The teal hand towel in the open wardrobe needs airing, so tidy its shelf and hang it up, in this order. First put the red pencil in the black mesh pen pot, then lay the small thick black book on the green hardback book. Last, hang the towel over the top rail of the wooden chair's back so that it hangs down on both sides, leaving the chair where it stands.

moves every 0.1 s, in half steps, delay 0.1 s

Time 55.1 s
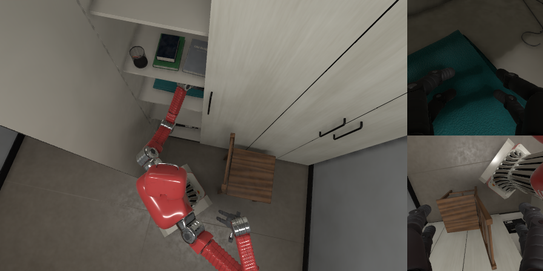C574 R550808219501600504405500532126t518426647i518574647m482574647r482426647e563791148 L512861456553571547566500425060t518538647i518462646m482462647r482538647e451870371

L500508500
L500508500
L499508499
L499508499
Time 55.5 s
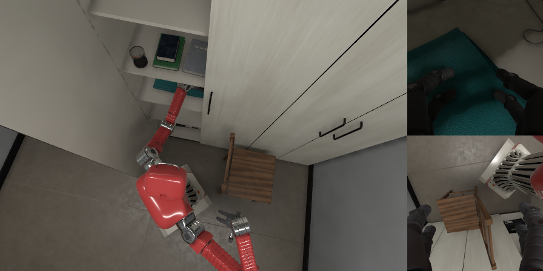C574 R550808219501600504405500532126t518426647i518574647m482574647r482426647e563791148 L512863456553571547566500425060t518538647i518462646m482462647r482538647e450871371

L499508499
L499510499
L500510500
L500508500
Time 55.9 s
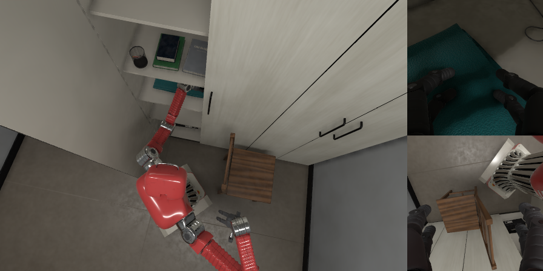C574 R550808219501600504405500532126t518426647i518574647m482574647r482426647e563791148 L512866455553571547566500425060t518538647i518462646m482462647r482538647e450872370

L499508499
L499510499
L500512500
L500496500
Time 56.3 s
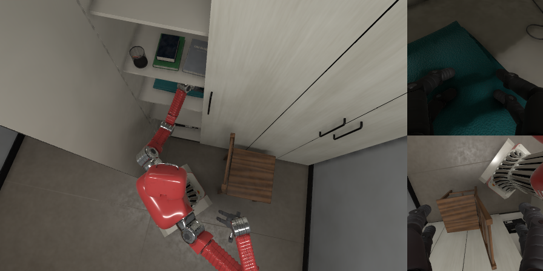C574 R550808219501600504405500532126t518426647i518574647m482574647r482426647e563791148 L512868455553570547566501425060t518538647i518462646m482462647r482538647e449873369

hold
hold
hold
hold
